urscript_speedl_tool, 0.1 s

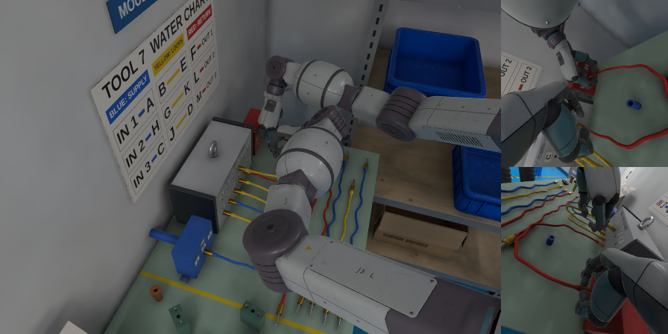R 67 918 1009, -2 99 12, -42 10 -90, 1, tips 28 42 134, 34 70 135, 9 56 79. L 83 855 824, -41 89 -21, 47 0 -88, 12, tips 24 -35 133, 26 -81 136, 9 -54 93. Base. Camera 961, 0 73 68, 100 0 0

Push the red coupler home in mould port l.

speedl(in_tool([-0.031, 0.011, 0.005, 0.09, -0.22, 0.11]), a=5) # right
rq_move(254) # right
set_thumb([0.000, -0.010, 0.008]) # right
set_index([0.005, 0.014, 0.010]) # right
set_middle([0.000, 0.000, 0.000]) # right
speedl(in_tool([0.000, 0.000, 0.000, 0.00, 0.00, 0.00]), a=5) # left
rq_move(227) # left
set_thumb([0.000, 0.000, 0.000]) # left
set_index([0.000, 0.000, 0.000]) # left
set_middle([0.000, 0.000, 0.000]) # left
set_base([0.000, 0.000, 0.00])
